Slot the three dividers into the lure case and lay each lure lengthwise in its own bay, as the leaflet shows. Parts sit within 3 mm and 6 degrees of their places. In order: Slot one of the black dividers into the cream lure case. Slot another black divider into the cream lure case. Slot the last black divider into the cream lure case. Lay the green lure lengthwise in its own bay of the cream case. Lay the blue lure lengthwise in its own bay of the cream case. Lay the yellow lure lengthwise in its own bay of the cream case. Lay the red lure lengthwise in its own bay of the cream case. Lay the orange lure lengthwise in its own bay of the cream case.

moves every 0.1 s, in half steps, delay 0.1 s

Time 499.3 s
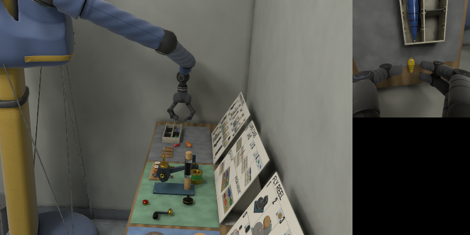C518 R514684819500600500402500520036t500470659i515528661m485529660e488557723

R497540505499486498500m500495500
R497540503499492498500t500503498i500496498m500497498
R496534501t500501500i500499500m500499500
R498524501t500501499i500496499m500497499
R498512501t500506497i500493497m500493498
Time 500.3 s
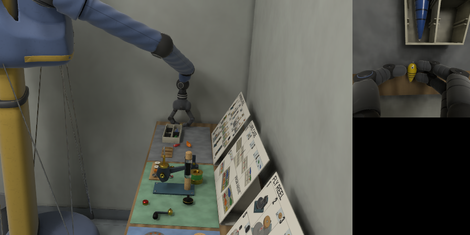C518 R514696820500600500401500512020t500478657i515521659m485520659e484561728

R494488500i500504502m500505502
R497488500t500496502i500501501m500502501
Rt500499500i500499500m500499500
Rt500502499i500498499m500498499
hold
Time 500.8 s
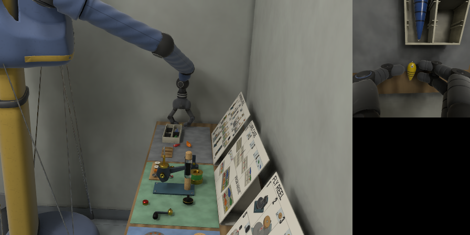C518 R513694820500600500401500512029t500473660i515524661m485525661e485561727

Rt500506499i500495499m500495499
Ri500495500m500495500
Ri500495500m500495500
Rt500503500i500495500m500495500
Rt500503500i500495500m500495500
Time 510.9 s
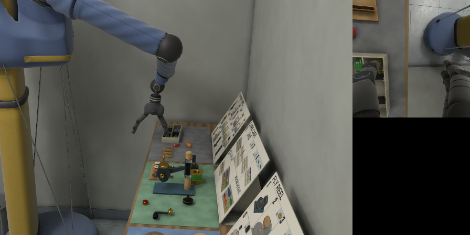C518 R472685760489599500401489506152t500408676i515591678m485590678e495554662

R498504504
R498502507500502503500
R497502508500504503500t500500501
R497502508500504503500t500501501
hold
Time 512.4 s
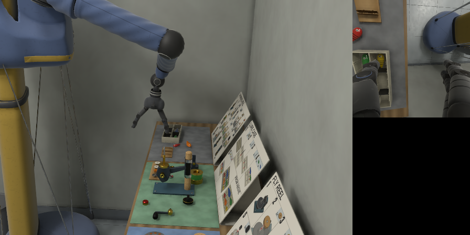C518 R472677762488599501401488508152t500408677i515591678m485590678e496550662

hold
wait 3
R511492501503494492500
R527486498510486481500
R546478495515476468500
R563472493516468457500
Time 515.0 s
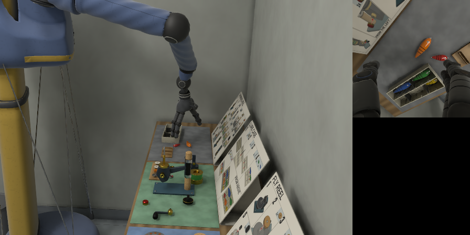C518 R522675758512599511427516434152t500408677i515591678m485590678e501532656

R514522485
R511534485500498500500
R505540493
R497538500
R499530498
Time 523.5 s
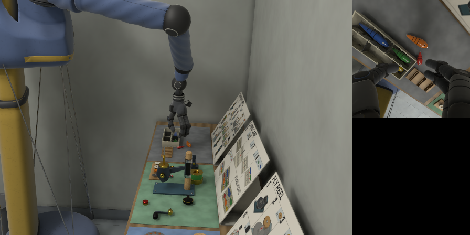C518 R508675742501600503551502414080t500450674i515552677m485552677e501527651

R477496541510548502500t500473501i500522501m500526501
R475496541510548505500t500474500i500522501m500525500e493526495
R476496539510542505500
R478496535508538503500i500512499m500510499
R481498524505530503500t500496500i500506499
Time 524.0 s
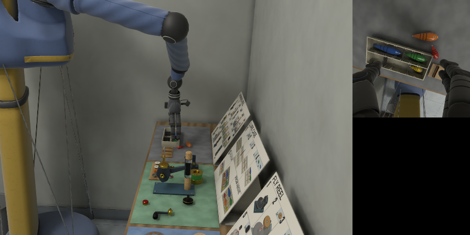C518 R502675753500599512511512401152t500410677i515586679m485588678e499534649

R489496518505522503500t500498500m500501500
R492498509
hold
R498496501500500500500
hold
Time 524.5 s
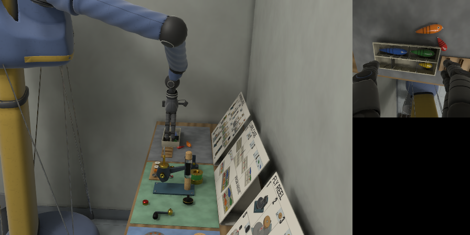C518 R500675756500599514497514401152t500408677i515591678m485590678e498536649

hold
R498498501
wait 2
R499512498
R500524497502500499500
R500532497
R500534497
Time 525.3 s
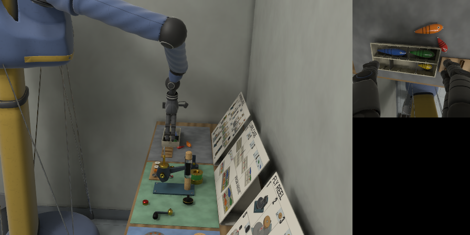C518 R500678755500599515497515401152t500408677i515591678m485590678e498538649

R499528498
R498518501502500499500
R497508505
R497502508
R498498513
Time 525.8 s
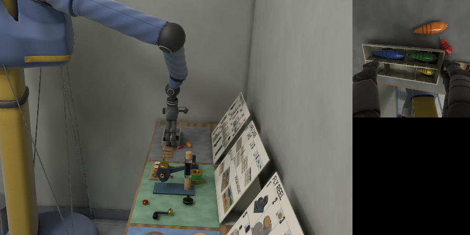C518 R501684755501599516498516401152t500408677i515591678m485590678e497542649

R498498515500502500500
R498498523
R498498528500502500500
R498496531
R498496531500502500500
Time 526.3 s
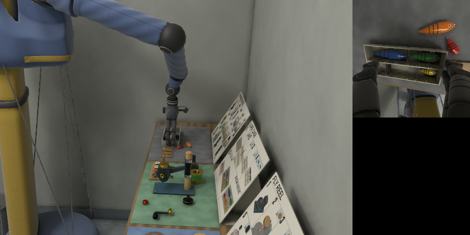C518 R501684760501599516496516401152t500408677i515591678m485591678e497543653

R498498534500504500500
R498498534
R499498533
R497498530500502500500i500498501
R497498521m500498501
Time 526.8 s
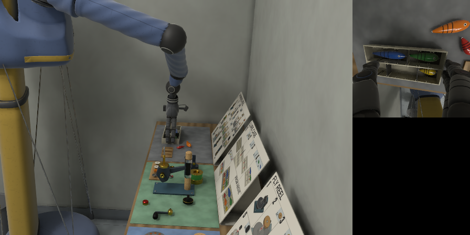C518 R501684769501599516494516401152t500408677i515591678m485591678e498545662

R499496514
R498488504
R498482494m500498500
R499476493m500499500e505480490
R497470497i500501500m500501500e506478495
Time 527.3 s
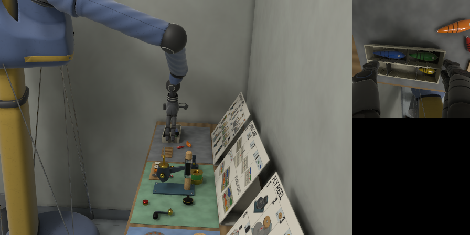C518 R501682771501599516493516401152t500408677i515590679m485589679e499544662

R498462501
R498458501m500501500
R498464501
R497474500
R498484501
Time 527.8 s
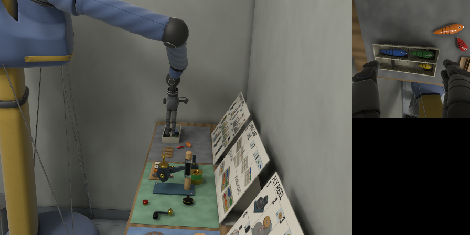C518 R501674770501599516493516401152t500408677i515591679m485590679e500538660

hold
hold
hold
hold
R499500490499494490500t500509500i500491500m500492500
R503504479500488484500t500512500i500488500m500488500
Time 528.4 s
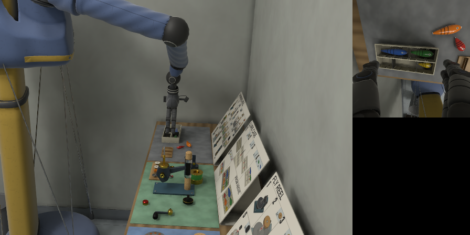C518 R501672770501599516494516401152t500408677i515591679m485590679e500537660

R501502483501492489500i500490499m500490499
R499500493499498496500t500509499i500491499m500491499
Rt500507499i500490499m500490499
Rt500507500i500489500m500489500
Rt500506500i500489500m500488500
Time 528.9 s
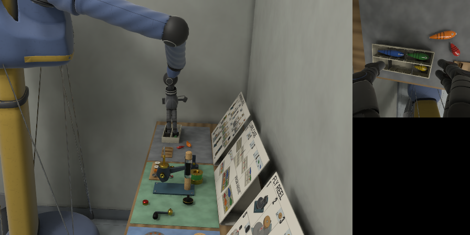C518 R502673767507599515500515401125t500425677i515572678m485572678e500536658

Rt500507500i500488500m500488500
Rt500507500i500488500m500488500
Rt500508500i500488500m500488500
Rt500508500i500488500m500488500
R497498497500498497500t500509499i500488497m500488496
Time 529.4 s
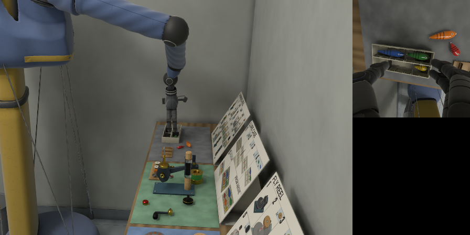C518 R502673767507599515500515401100t500434677i515557678m485556678e500536658

R505504475498486483500t500509500i500488492m500488491
R511512448495472467500t500510500i500488486m500487485
R515516426490462464500t500510500i500488485m500488486
R517518413486454469500t500511495i500489490m500489491
R524524412481452490500t500512489i500497495m500497496e499470466
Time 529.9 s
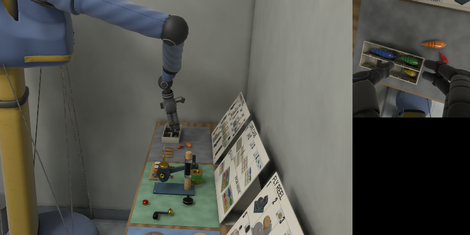C518 R504675757522596514520510403066t500448677i515536665m485535664e499535652

R526530417475454514500t500512485i500498499m500498499
R524530434476460527500t500512486i500497499m500498499
R518530445479466531500t500510492
R514520461485476526500t500504500i500498499
R507510475490484516500t500503503i500493498m500492498
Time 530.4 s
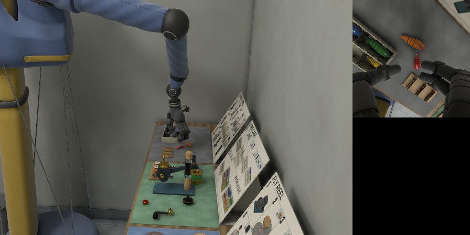C518 R511685735506600502559498419039t500468659i515529660m485529660e501528650

R501502489494492508500t500498500i500499500m500499500
Rt500500498
Rt500502497
hold
hold
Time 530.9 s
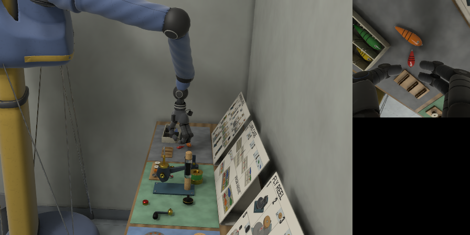C518 R511686733501600499563499422036t500469659i515528660m485528660e501528652

hold
hold
R500512500501502502500t500505500i500495500m500495500
R501528502501504502500
R501538502t500501500i500500501m500500501
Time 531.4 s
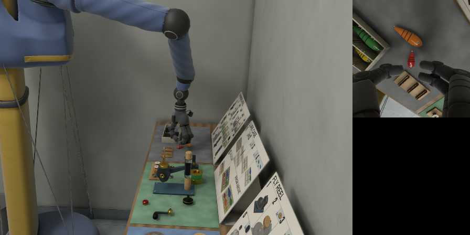C518 R512689733500600500562500421029t500474658i515525660m485525660e501530653

R498536501t500504499i500497499m500497499
R498530501t500501500i500499500m500499500
R496522501t500502499i500496499m500496499
R498510501502500499500t500507497i500492497m500492497
Rt500501500i500499500m500499500
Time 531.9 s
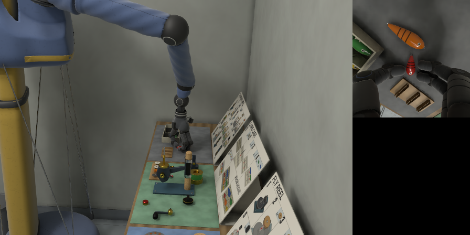C518 R512696733500600500561500421025t500476658i515523659m485523659e500535655

Rt500502500i500498500m500498500
Rt500496503i500504503m500504503
Rt500496503i500504503m500504503
R497498503t500495503i500505503m500505503
R497490500t500495503i500505503m500505503
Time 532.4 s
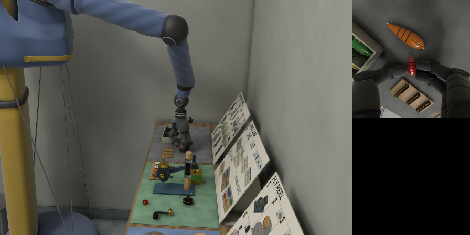C518 R512696733500600500561500421020t500478657i515521659m485521659e500535654

R497486500t500495502i500505503
R498488501t500498501i500502501m500501501
Rt500501499i500499499m500499499
Rt500502499i500498499m500498499
Rt500502499i500498499
Rt500505499i500494499m500494499
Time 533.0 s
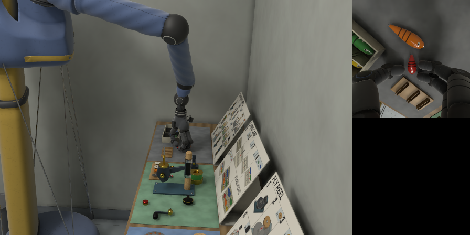C518 R512694733500600500561500421027t500475659i515524661m485524660e500534653

hold
Rt500504500i500495500m500495500
Rt500503500i500495500m500495500
Rt500503500i500495500m500495500
Rt500503500i500495500m500495500
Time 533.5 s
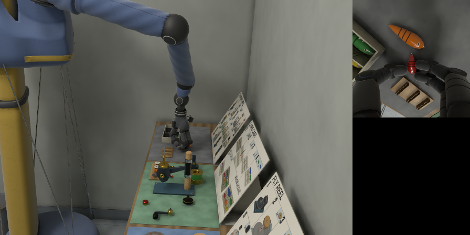C518 R512694733500600500561500421013t500480659i515516660m485516660e500534653

Rt500504500i500495500m500495500
Rt500499500i500499500m500499500
Rt500501498i500498498m500498498
Rt500503497i500497497m500497497
Rt500505497i500497498
